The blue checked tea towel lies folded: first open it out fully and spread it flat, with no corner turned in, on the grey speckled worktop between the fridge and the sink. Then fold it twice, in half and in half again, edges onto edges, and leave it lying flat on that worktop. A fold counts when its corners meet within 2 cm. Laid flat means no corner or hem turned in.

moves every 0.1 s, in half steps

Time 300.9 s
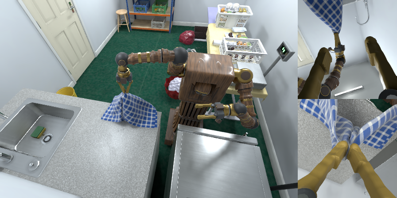C552 R459658387491598485599510505002e539609411 L564669354401514506494498400060e668716363

R542420479502460512500
R541422477502460512500
R543424476502460512500e511494507
R544424478502462512500
R544422478499460511500
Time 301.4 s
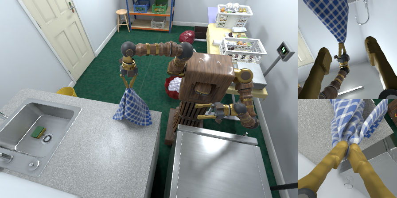C552 R467642381486598483593519533002e546605416 L564669354401514506494498400060e668716363

R544422478499460511500
R543424476499460511500
R547440477502458512500 L502496501
R554460477504456513500 L506492498505500503500
R559478475506454513500 L509488495e508494498
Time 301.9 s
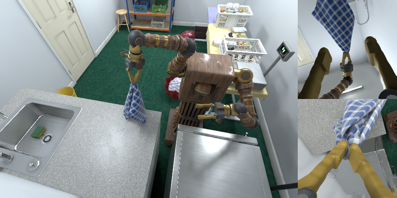C552 R477628376483596480576526559002e551603420 L564669354401514506494498400060e669716363

R559486475506452513500 L509488495e511494496
R559488475506452513500 L509488495503498503500e509488495
R560488477506452513500 L509488495e510492497
R562490477505452511500e512502498 L509486495503498503500e510490497
R562490477505452511500e505496511 L511486495e511488495
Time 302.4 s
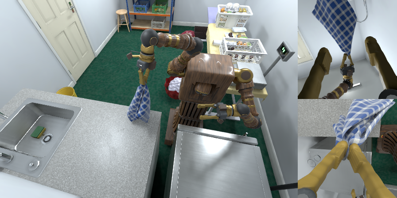C552 R490625370482596478549528583002e559603423 L566666352401511505495500400060e672714363

R560488477506452513500e499492517 L511486495505500503500e515486493
R560486477504454513500e495494512 L511486495505500503500e515486495
R545488484503464510500e487498500 L507490496503500503500e510490497
Re483502486
R510498499
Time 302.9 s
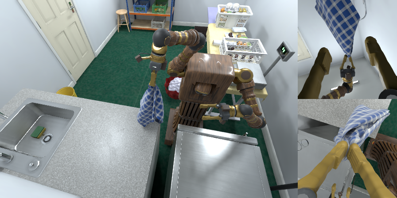C552 R500623365481595476521528594002e563601430 L568664350401509505495501400060e676711362

hold
hold
L501498504
hold
hold
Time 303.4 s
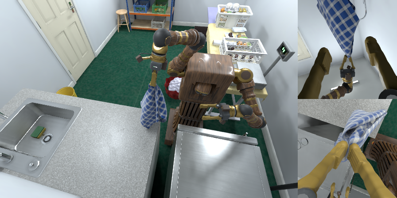C552 R501623365481595476520528594002e563601430 L568664350401509505495501400060e676711362

L499498502
hold
hold
hold
hold
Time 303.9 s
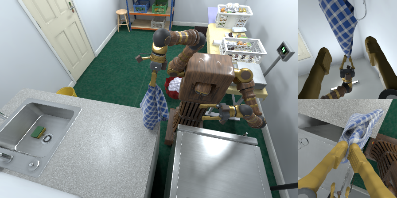C552 R501623365481595475520528594002e563601430 L568664350401509505495502400060e676711362

L501498504
hold
hold
hold
hold
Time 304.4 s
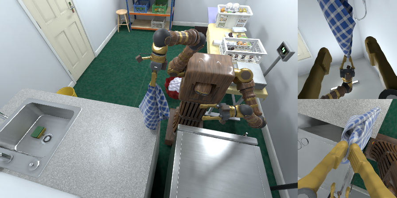C552 R501623365481595476520528594002e563601430 L568664350401509505495502400060e676711362

hold
hold
hold
hold
hold
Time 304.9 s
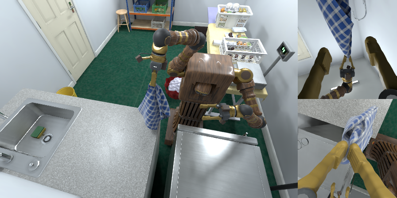C552 R501623365481595475520528594002e563601430 L568664350401509505495501400060e676711362

hold
hold
hold
hold
hold
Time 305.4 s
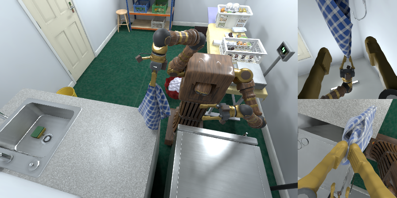C552 R501623365481595475520528594002e563601430 L568664350401509505495501400060e676711362

hold
hold
hold
hold
hold
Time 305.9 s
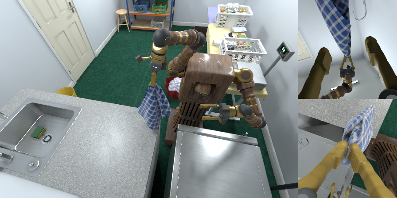C552 R501623365481595476520528594002e563601430 L568664350401509505495501400060e676711362

hold
hold
hold
hold
hold
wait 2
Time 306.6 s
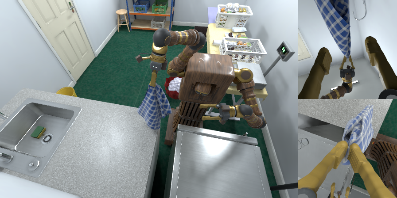C552 R501623365481595476520528594002e563601430 L568664350401509505495501400060e676711362

hold
hold
hold
hold
hold
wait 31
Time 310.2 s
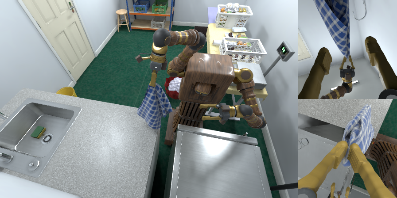C552 R501623365481595475520528594002e563601430 L568664350401509505495501400060e676711362

R500498500501488504500
R501498496502474508500
R501500491503464510500
R503500491501460510500
R503500489500460508500
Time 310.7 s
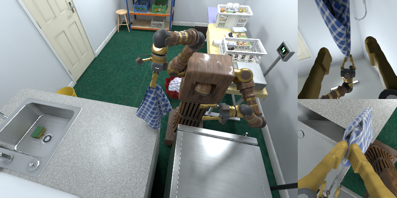C552 R501623363482595473499527596002e562600431 L568664350401509505495501400060e676711362

R501500489500460508500
R501500491501460510500
R503500491501460510500
R503498491501460510500
R503498491501460510500e469508466
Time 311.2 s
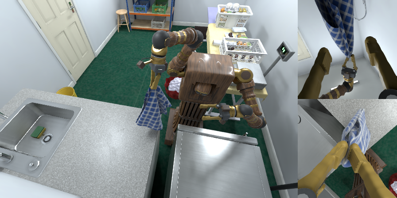C552 R501623360484594469469525592002e560599433 L568664350401509505495501400060e676711362

R501500489501460510500e469508466
R503500489501460510500
R503500489501458510500
R503500491501458510500e466506464
R503500491500460508500e470510457
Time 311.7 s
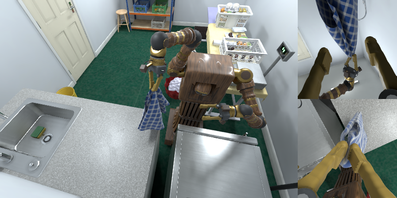C552 R501623357486593466444521580002e558599433 L568664350401509505495501400060e676711362

R503500491502460508500
R503500491503460510500
R501500491501460510500
R501500491501460510500e464510463
R503498491501460510500e468514456
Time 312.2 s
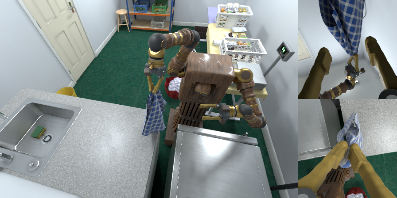C552 R501624355491593464422516561002e555599432 L568664350401509505495501400060e676711362

R505500490501460510500
R503500491500462508500
R503500495500472506500
hold
hold
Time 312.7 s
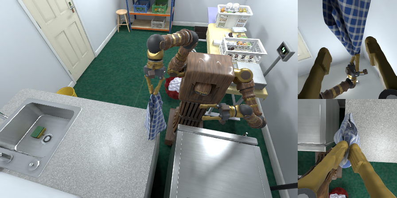C552 R502624352494593463409511541002e553599430 L568664350401509505495501400060e676711362

hold
hold
hold
hold
hold
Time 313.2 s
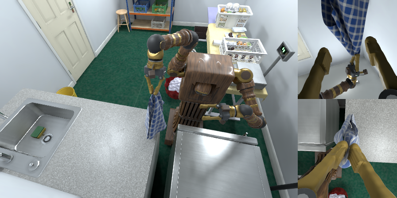C552 R502624352494593463409511541002e553599430 L568664350401509505495501400060e676711362

hold
hold
hold
hold
hold
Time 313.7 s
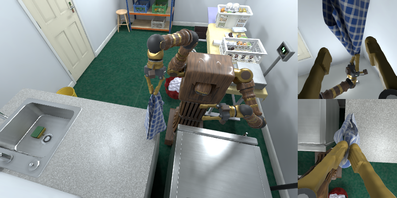C552 R502624352494593463409511541002e553599430 L568664350401509505495501400060e676711362

hold
hold
hold
hold
hold
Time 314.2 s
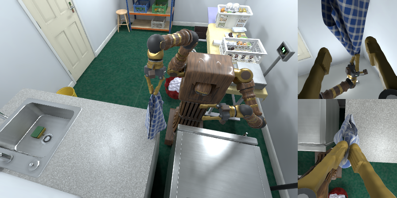C552 R502624352494593463409511541002e553599430 L568664350401509505495501400060e676711362

hold
hold
hold
hold
hold
hold
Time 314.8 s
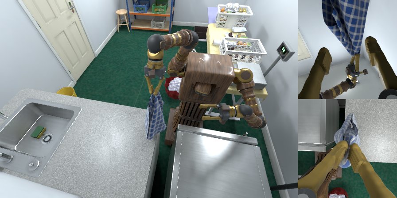C552 R502624352494593463409511541002e553599430 L568664350401509505495501400060e676711362

hold
hold
R501500504e481502464 Le493500504
Re483496465 L499500504e496498507
Re488488466 Le497494511
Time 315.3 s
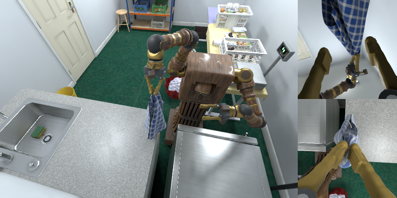C552 R502624352494593463409511541002e554598430 L568664350401509505495502400060e676710362

Re488484468 Le500494513
R502500506e490478468 Le500492515
Re492474467 Le501488516
Re492470467 Le501486518
Re492466467 Le502484520
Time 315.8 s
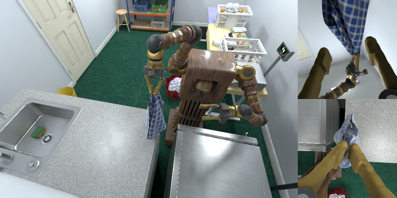C552 R502624352494593463409511541002e557591431 L568665350401509505495501400060e678708365

Re491464465 Le500482521
Re491462465 Le500480521
Re491462463 Le501478523
Re491462463 L501500504e501476523
Re488462462 Le500474521
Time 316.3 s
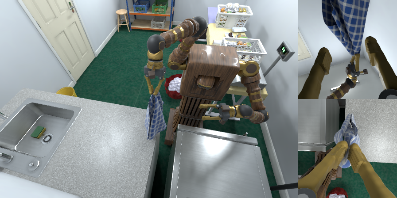C552 R502624352494593463409511540002e559581431 L568665350401509505495501400060e680703370

Re488462462 Le500474521
Re486462460 Le498472520
Re483462459 Le495472518
Re483462459 Le495470518
Re483462457 L499498504e493470519
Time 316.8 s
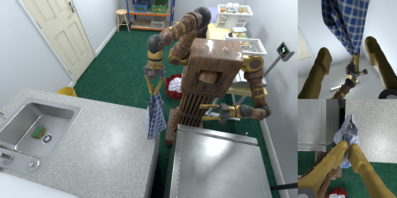C552 R502624352494593463409511540002e561571430 L568665350401509505495501400060e683698376

Re481462458 Le493468519
Re480462456 Le491468517
R501496504e478464456 Le491468517
Re478470456 Le490472514
Re479478458 Le488476508
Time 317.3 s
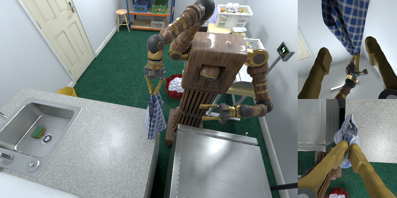C552 R502624352494593463409511540002e561560429 L568665350401509505495501400060e684691381

R502496506500500500500e479486458 Le487482504
Re479494460 L501496504
hold
hold
hold
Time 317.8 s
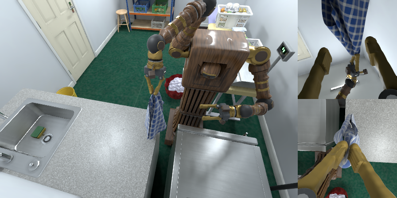C552 R502624352494593463409511540002e561557428 L568664350401509505495501400060e685689383

R498496507505510490500 L499502504
R497496511511518482500 L500506506500502500500e490490488
R494498514515526474500 L498510507e494486487
R494498514516528472500 L498512507500504500500e495486485
R495498516518530469500 L500512508e493490485
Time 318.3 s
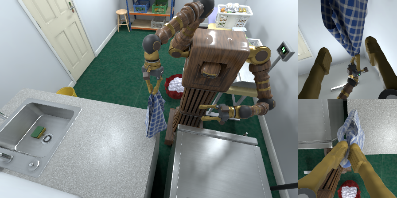C552 R501624353502595470417518553002e557557424 L568666350401509507493502400060e686687382

R496498516518530469500 L500512508498504499500e491490486
R496498516518528469500 L500510506e491490486
R496498514518528469500 L498512507e489492485
R494498514516528470500 L498514507500504500500e490494486
R496496514516530472500 L499512509e488494487
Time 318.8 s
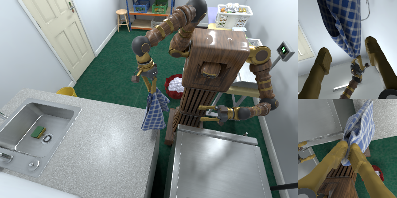C552 R500624355517597480433526570002e549559419 L567669351401509509491501400060e688685381

R496496514516530472500 L500512508500504500500e488494487
R496496516518530471500 L500512508498504501500e488494487
R496498516518528469500 L500512506e486496488
R496498514516526472500 L499512504e484496488
R497498511511520480500 L500508506499502498500
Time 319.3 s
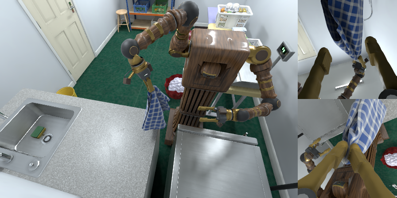C552 R499624358535593487458528586002e540561416 L567672352401508511489500401060e689684380

hold
hold
hold
hold
hold
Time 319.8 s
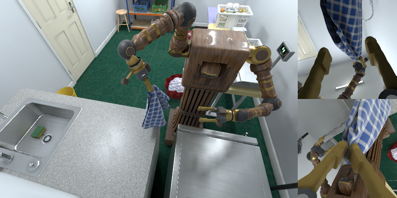C552 R499624358538591487464528589002e538561415 L567673352401509512488500401060e690683380

hold
hold
hold
hold
hold
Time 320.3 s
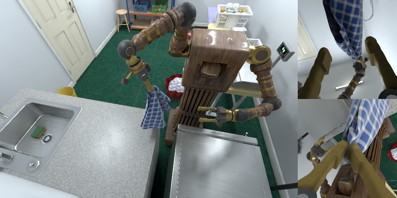C552 R499624358538591487463528589002e538561415 L567673352401509512488500401060e690683380

hold
hold
hold
hold
R501498504
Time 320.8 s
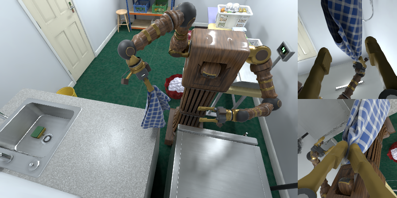C552 R499624358538591487463528589002e538561415 L567673352401509512488500401060e690683380

hold
hold
hold
hold
hold
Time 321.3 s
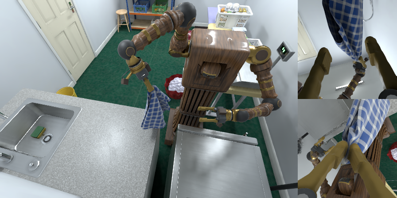C552 R499624358538591487463528589002e538561415 L567673352401509512488500401060e690683380

hold
hold
hold
hold
hold
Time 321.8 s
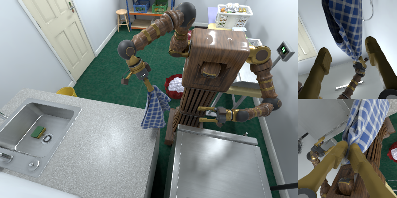C552 R499624358538591487463528589002e538561415 L567673352401509512488500401060e690683380

hold
hold
hold
hold
hold
R500492508495486504500 L498500507499500502500
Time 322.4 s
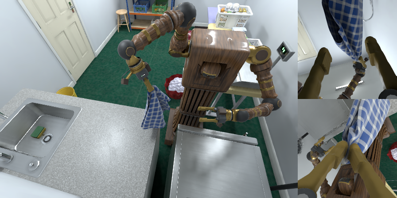C552 R499624358538591487463528589002e538561415 L567673352401509512488500401060e690683380

R500488513490472507500 L497500509500500506500e480508498
R498484515485462511500 L496502514500502508500e481510500
R497482518483460514500 L498502513500502508500e481510500
R496482516483458514500 L498502513502502508500e480512502
R498482515483458514500 L496502514502502508500e478512503
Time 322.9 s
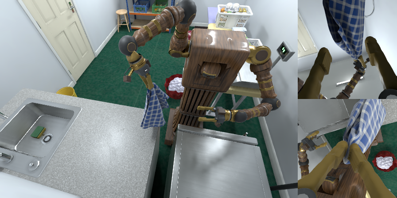C552 R498621360535593487441532574002e539559419 L567673354401504513487500401060e689684381

R498482515483458514500e490512482 L496502514500502508500e476516505
R497482518483458514500e495514478 L496502514500502508500e475520508
R497482518483458514500e494512479 L498502513501500510500e475520508
R498482515483456514500e492510481 L498502513501500510500e475518508
R498482515483456514500e495512478 L496502514500502508500
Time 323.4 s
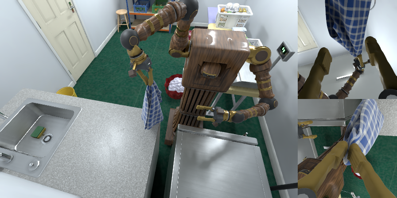C552 R497617363530594486419533548002e541557422 L566674356401497514485501401060e688687383

R498482515483458514500e499516471 L496502516500502508500
R498482515483458514500e497514476 L496502514502502508500
R499482517483458514500e491508484 L498502513502502508503e473516506
R499482517483458514500e488506487 L498502513500502508503e473514506
R499482517483458512500e492510480 L496502516500502508500e473516506
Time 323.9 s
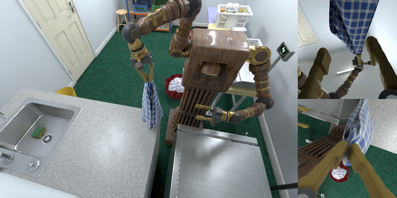C552 R497614365526595483406529519002e545555425 L565675358402491516484501401063e687690386

R498482515483458514500e492510480 L496502514500502508500e473516506
R498482515483458514500e486508483 L498504513502502508500e472514504
R500482519484456509500e481506485 L498502513501502510500e473514506
R501482523485456505500e479510479 L498502513501502510500e471516507
R501484525486456502500e477512474 L496502514500502508500e469516509
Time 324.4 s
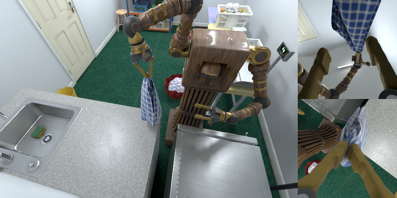C552 R496611368524595478404521483002e546554428 L564676360403484517482501402063e685693390

R501484525488456502500e476514470 L496504514502502508500e469516509
R501484525488456502500e473510475 L498502513500502508500
R502484527488456502500e471510475 L498502513500502508500
R502482527488456502500e471512475 L498502513500502508500
R502482527488456502500e468510478 L496502514502502508500
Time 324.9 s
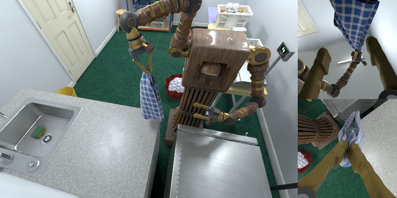C552 R496608373530593479414516451002e546554429 L564677362404478519481500402063e682697394

R502482527488456502500e464508484 L498502513503502510500
R502484527487456500500e465508481 L498502513501502510500
R502484527487456500500e470510476 L498504515500500508500
R502484527488456502500e469510474 L496504516500502508500
R502484527488456502500e471512473 L498502513500502508500
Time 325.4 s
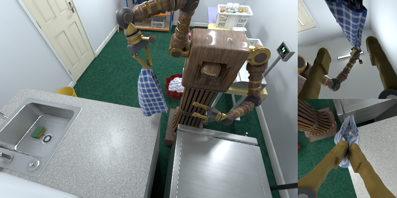C552 R497604377536591481434510425002e543553432 L563677365406471520479500402063e679700398

R502484527488458502500e472512471 L498502513500502508500
R502484527490458501500e471512473 L498502513502502508500
R502484527488456502500e466508479 L498502513502502508503
R502482527488456502500e468510478 L498504513503502510503
R502484527487458500500e472512471 L498502513501502510503
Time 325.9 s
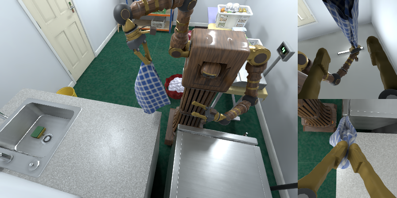C552 R497601382540590485461502408002e541552433 L562678367409465521478500402066e675702401

R502488520492470500500 L497502511
hold
hold
hold
hold
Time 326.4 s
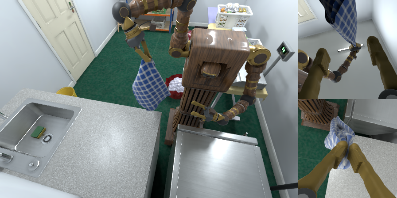C552 R497600384542590487474499404002e541552433 L562679368410462521477500403066e674703403

hold
hold
hold
hold
hold
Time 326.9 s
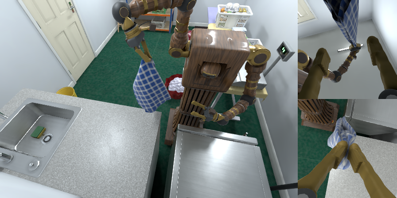C552 R497600384542590487474499404002e541552433 L562679368410462521477500403066e674703403

hold
hold
hold
hold
hold
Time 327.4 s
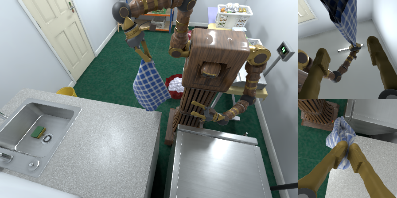C552 R497600384542590487474499404002e541552433 L562679368410462521477500403066e674703403

hold
hold
hold
hold
hold
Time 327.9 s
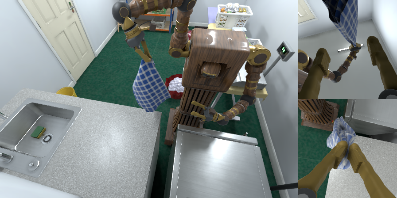C552 R497600384542590487474499404002e541552433 L562679368410462521477500403066e674703403

hold
hold
hold
hold
hold
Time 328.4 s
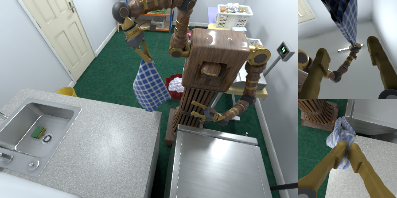C552 R497600384542590487474499404002e541552433 L562679368410462521477500403066e674703403

hold
hold
hold
hold
hold
